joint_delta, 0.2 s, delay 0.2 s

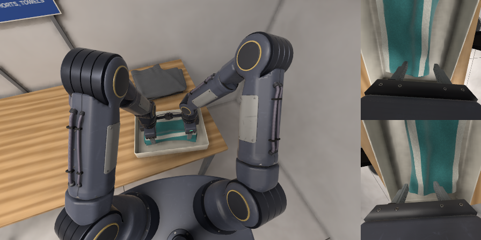R joints -11 50 2 111 -45 31 -37, 415 -101 61, 0 0 -100, 100 0 0, 66. L joints -37 56 -26 109 5 25 -75, 414 74 61, 0 0 -100, -100 0 0, 69. Torso joints 579. Base. Head -8 58. Camera 42 -10 778, 52 -7 -85, -14 -99 0

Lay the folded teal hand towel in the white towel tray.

R518496524459523543463494 L507495496458493547499492 B500500500
